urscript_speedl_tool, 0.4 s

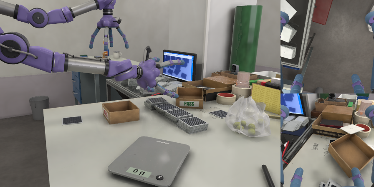R 122 225 1130, 73 23 65, 35 68 -64, 195, tips 0 -110 179, 110 0 178, 0 110 179, -110 0 179. L -192 101 1485, 0 100 0, -2 0 -100, 195, tips 0 110 179, 110 0 179, 0 -110 179, -110 0 179. Camera 361, 0 26 96, 100 0 0

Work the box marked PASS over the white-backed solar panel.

speedl(in_tool([0.005, -0.006, 0.001, 0.00, 0.00, 0.00]), a=5) # right
rq_move(0) # right
set_thumb([0.000, 0.000, 0.000]) # right
set_index([0.000, 0.000, 0.000]) # right
set_middle([0.000, 0.000, 0.000]) # right
set_ring([0.000, 0.000, 0.000]) # right
speedl(in_tool([0.000, 0.000, 0.000, 0.00, 0.00, 0.00]), a=5) # left
rq_move(0) # left
set_thumb([0.000, 0.000, 0.000]) # left
set_index([0.000, 0.000, 0.000]) # left
set_middle([0.000, 0.000, 0.000]) # left
set_ring([0.000, 0.000, 0.000]) # left
